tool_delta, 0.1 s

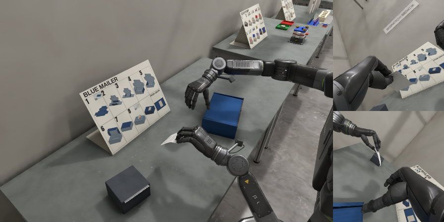R 130 621 872, -29 91 -29, -66 -42 -63, 63, tips 54 -22 114, 22 57 126, 2 55 129, -13 55 123, -30 50 110. L 63 591 641, -74 43 51, 37 90 -23, 0, tips 15 -40 124, 22 -50 126, 4 -51 126, -12 -50 121, -27 -49 109. Base. Camera 1550, 0 60 80, 100 -1 0

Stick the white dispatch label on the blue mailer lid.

R500500500500500500499t500500500i500500500m500500500r500500500l500500500 L534500503501497499500t501491497i499506498m500504498r500501499l500500500 B500500500
